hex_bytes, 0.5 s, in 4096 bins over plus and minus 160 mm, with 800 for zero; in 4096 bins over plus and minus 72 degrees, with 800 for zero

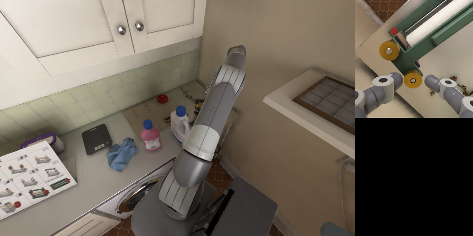R 320 634 775, -4 100 0, -99 -4 15, 32, tips 0 -29 176, 30 125 156, 0 27 178, -30 118 162. Base. Head -49 49. Camera 861, 0 76 65, 100 0 0

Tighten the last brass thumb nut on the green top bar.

7FF7FC82C7BC8027A1CA18008008008008008008008008008008027F8800800800800800
